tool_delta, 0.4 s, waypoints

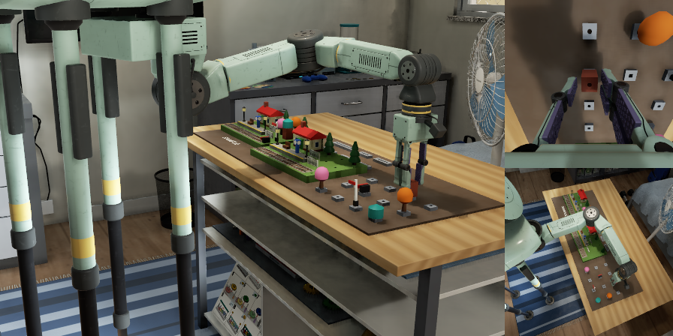R 362 419 1311, 0 100 0, -90 0 -44, 36. Base. Camera 478, 0 29 96, 100 0 0

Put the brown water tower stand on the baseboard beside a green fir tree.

R501501503500500500478 B500500500
